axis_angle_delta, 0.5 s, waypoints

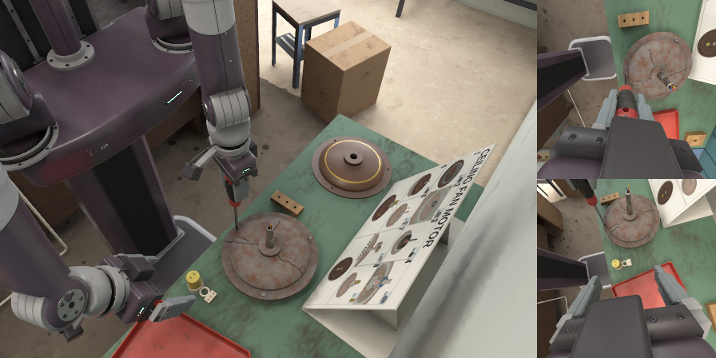R 369 -183 206, 4 58 -82, 100 -7 0, 94. L 325 42 201, -1 0 -100, 96 -29 -1, 33. Base. Camera 676 -288 865, -38 47 -80, 78 63 0

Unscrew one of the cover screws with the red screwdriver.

right position: 0.0 0.0 0.0
left position: -0.5 -0.1 -0.1; rotation: 0.00 -0.01 1.00 44.8; gripper: 2.3
base: 0.0 0.0 0.0
